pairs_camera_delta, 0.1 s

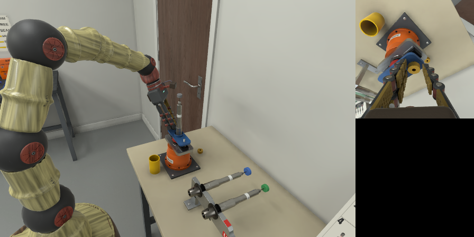R -26 18 929, 38 84 39, 25 -50 83, 34. Camera 1506, 2 -86 -51

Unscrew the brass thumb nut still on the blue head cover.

position x=+3 y=-1 z=+2 rotation rx=-0.6 ry=+22.4 rz=+13.3
